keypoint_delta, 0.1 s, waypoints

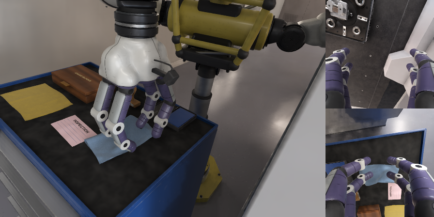R -31 349 429, 4 100 -4, -72 0 -69, 54, tips 30 -42 234, 29 37 234, -29 38 234, -29 -38 234. L 902 283 401, 0 100 0, -91 0 41, 202, tips 29 117 235, 29 -117 234, -29 -117 234, -29 117 234. Camera 417, 6 54 84, 99 -10 0

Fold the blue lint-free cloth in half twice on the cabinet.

R497498504494500493508501506t500504500i500498500m500498500r500501500 L500500500
